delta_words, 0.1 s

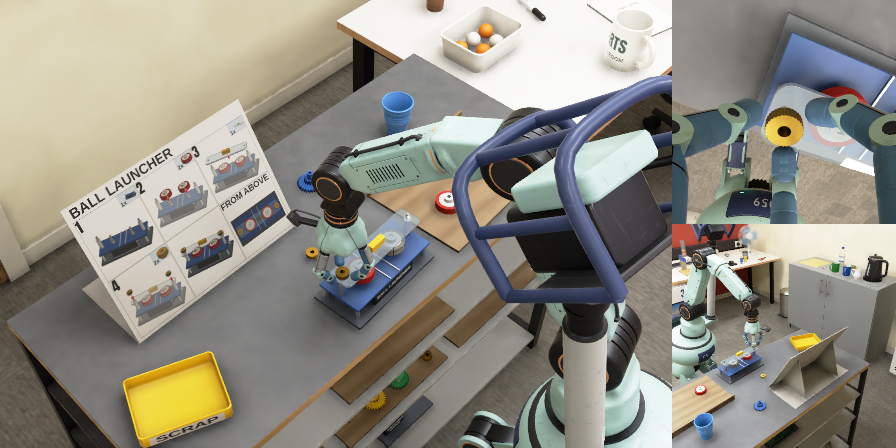R -11 1248 999, 0 100 0, 76 0 65, 33, tips 0 -25 146, 21 12 146, -21 12 146. Base. Camera 1367, -1 75 67, 100 2 0

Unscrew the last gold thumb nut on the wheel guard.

R right 0 cw 27 close 6t500503500i497498500m503498500 B500500500
